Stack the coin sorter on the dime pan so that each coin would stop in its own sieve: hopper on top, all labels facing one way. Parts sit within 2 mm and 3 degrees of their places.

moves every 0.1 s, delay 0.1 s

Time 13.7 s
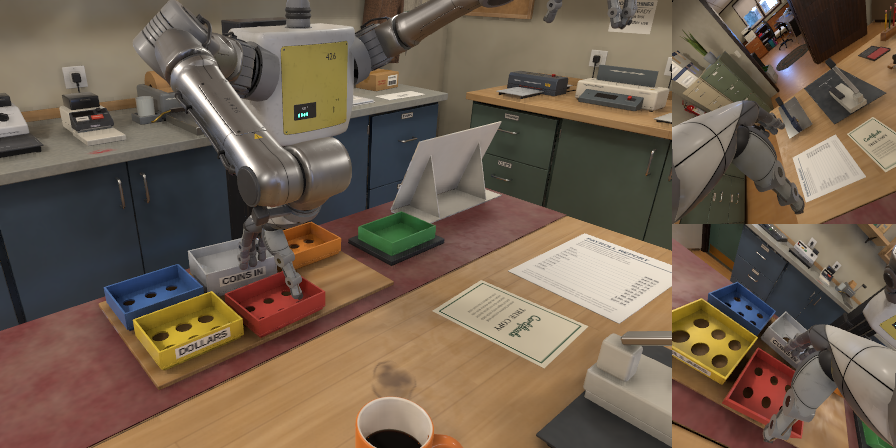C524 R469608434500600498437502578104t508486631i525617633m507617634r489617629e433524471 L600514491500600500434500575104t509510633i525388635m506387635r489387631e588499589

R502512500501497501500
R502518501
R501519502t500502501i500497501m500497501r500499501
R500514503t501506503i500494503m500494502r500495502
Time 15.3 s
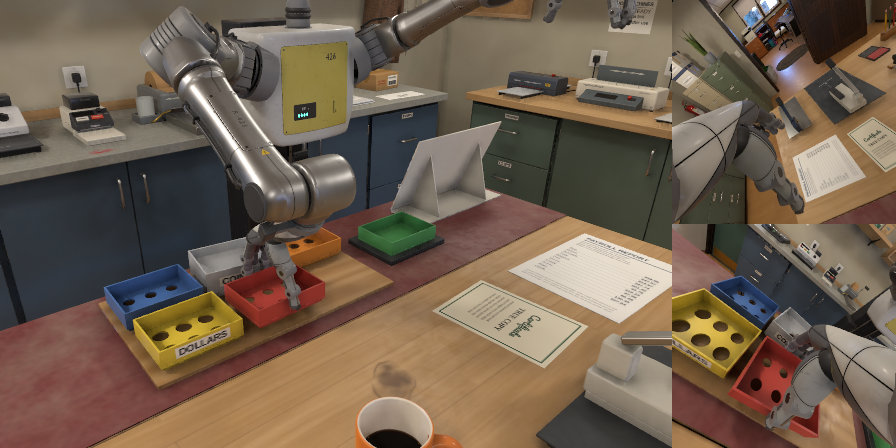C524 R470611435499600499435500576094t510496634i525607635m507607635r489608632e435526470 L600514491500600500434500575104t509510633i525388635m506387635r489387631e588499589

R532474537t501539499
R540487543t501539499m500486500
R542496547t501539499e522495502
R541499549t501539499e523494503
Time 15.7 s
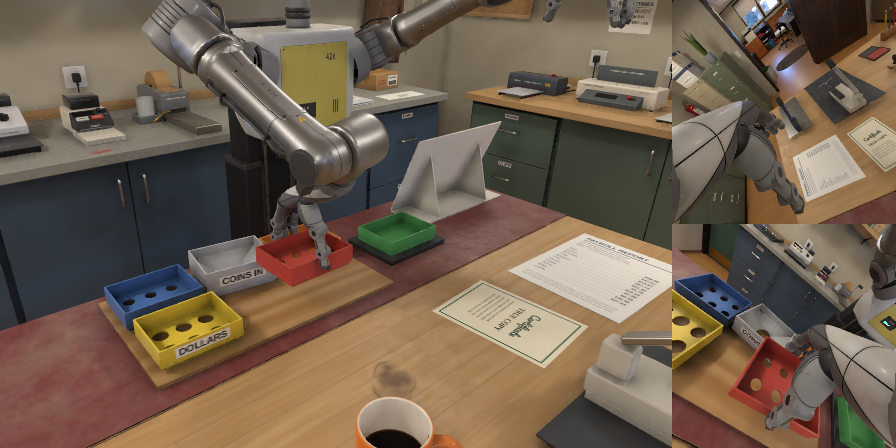C524 R484603450499600498435501576094t510496634i525607635m507607635r489608632e437519472 L600514491500600500434500575104t509510633i525388635m506387635r489387631e588499589

R541498550501501499500t501539499
R541498549t501539499
R542500548t501539499
R544502548500500498500t501539499e536502505
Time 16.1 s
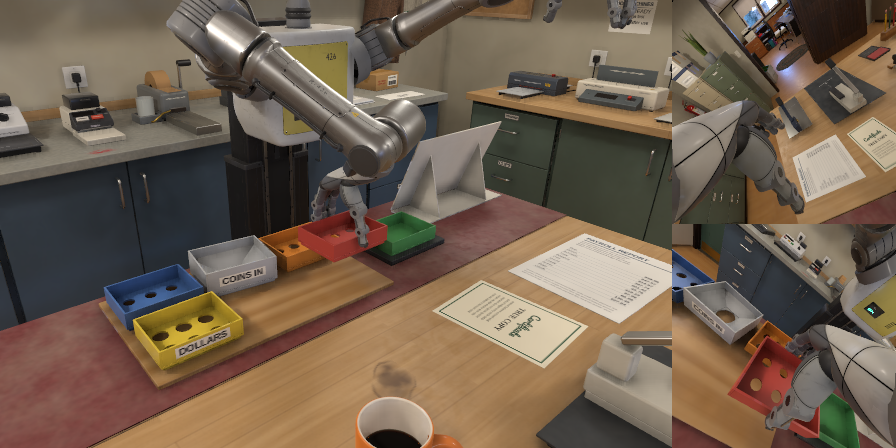C524 R500603470499600498436501576094t510496634i525607635m507607635r489608632e446516474 L600514491500600500434500575104t509510633i525388635m506387635r489387631e588499589

R544502549t501540499e537503506
R541502549501501499500t501540499e537504507
R537503546501501499500t501540499
R532504541t501540499
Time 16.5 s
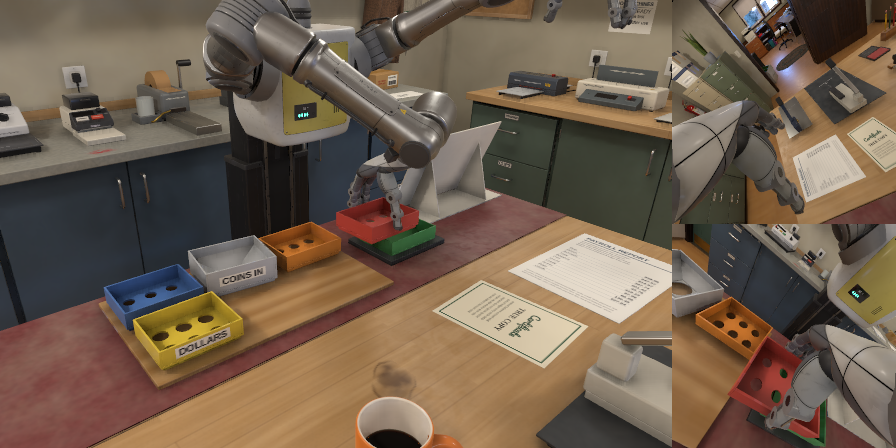C524 R517604490500600498436501577094t510496634i525607635m507607635r489608632e460516477 L600514491500600500434500575104t509510633i525388635m506387635r489387631e588499589

R525506531t501540499
R517508520t501540499
R508506509t501540499
R502502504t502541499
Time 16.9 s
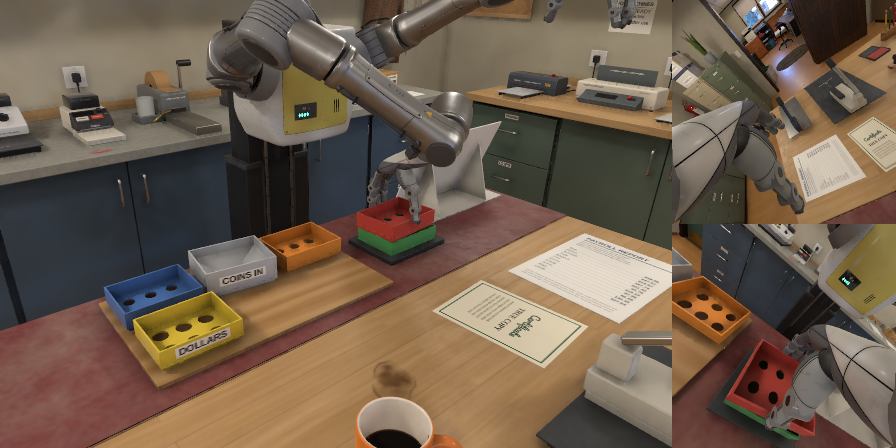C524 R526607501500600498436502577094t510496634i525605635m507607635r489609632e470518479 L600514491500600500434500575104t509510633i525388635m506387635r489387631e588499589

Rt502540499
Rt501540499
Rt501540499
Rt501540499
Rt501540499i499477501
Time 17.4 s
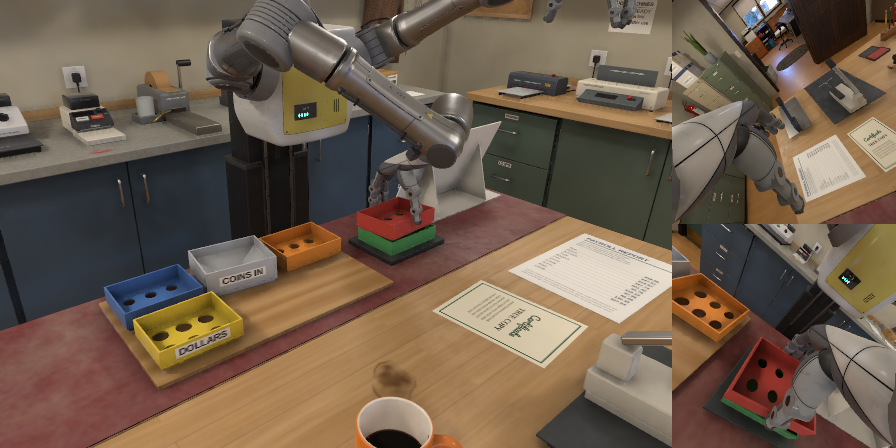C524 R527607501501600499436502577094t510496634i525606635m507607635r489609632e471519479 L600514491500600500434500575104t509510633i525388635m506387635r489387631e588499589

Rt501540499
R499500501t501540499
Rt501540499
Rt501540499
Rt502540499
R499499501t502540499r501496501
Rt502540499
R500498501500502500500t502540499
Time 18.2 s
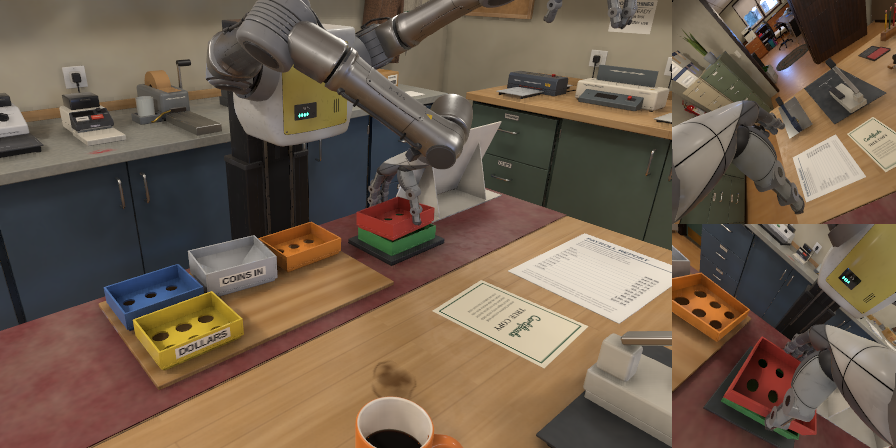C524 R527608501501600499436502577094t510496634i526605635m507607635r489609632e471519479 L600514491500600500434500575104t509510633i525388635m506387635r489387631e588499589

R502497503500504500500t502540499r500497500
R503497504501505500500t502540499i498477501
R502498503t502540499
R500500501500501500500t502540499r500496501
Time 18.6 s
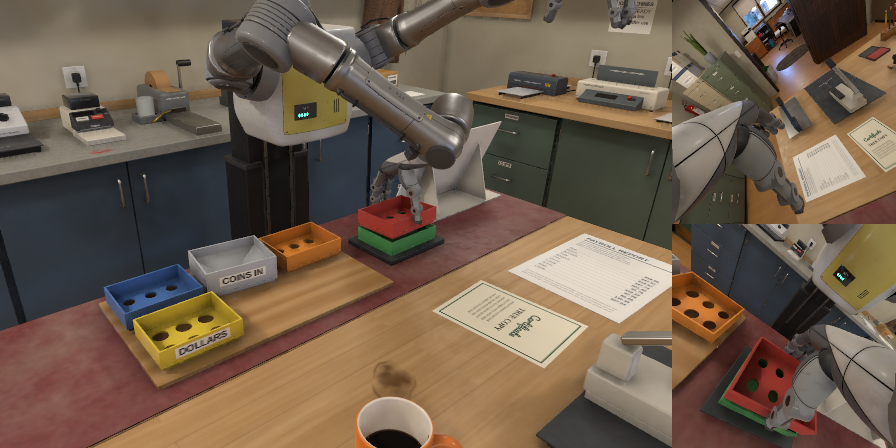C524 R528607502501600500440501580094t510496634i526605635m507607635r489609632e471519479 L600514491500600500434500575104t509510633i525388635m506387635r489387631e588499589

R500503500t502540499r500495501
R500505500t502540499
R500505500501500501500t502540499r500496501
R500504500502500502500t502540499
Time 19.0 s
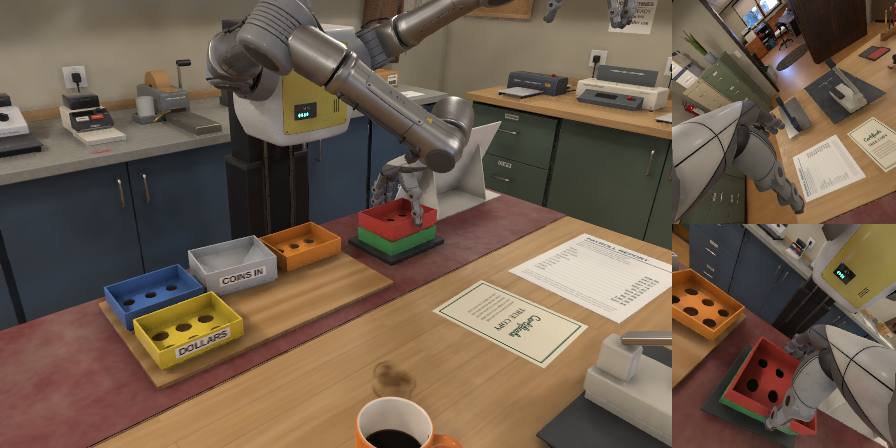C524 R528608502501600500441501580094t510496634i525605635m507607635r489609632e471520479 L600514491500600500434500575104t509510633i525388635m506387635r489387631e588499589

R500503501t502540499
Rt502540499
R499500501500500500500t502540499
Rt502540499
Rt502540499
Rt501520502i499488502m500493501r500498500
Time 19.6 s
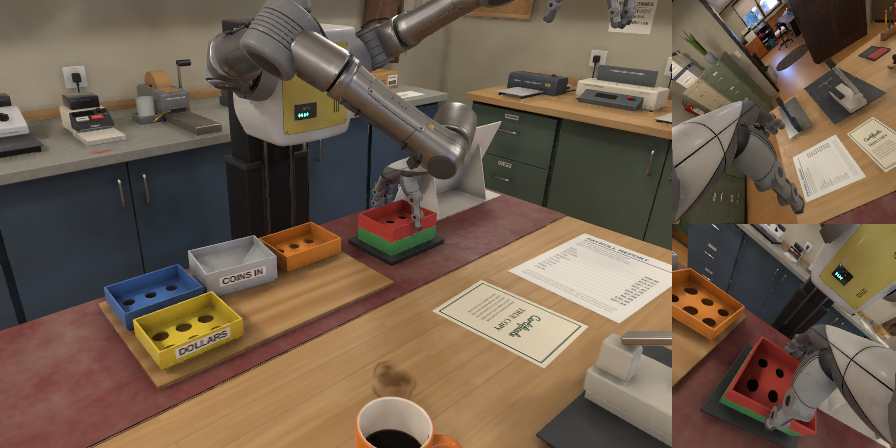C524 R528610502498600502441498580094t510496634i525606635m507607635r489609632e472522479 L600514491500600500434500575104t509510633i525388635m506387635r489387631e588499589

R500499501t500501500i500500501m500499500r500500501
Rt500499500i500501500m500501500r500501500
hold
Rt500500501i500500499m500501500r500501500
Ri500501500m500501500r500502500
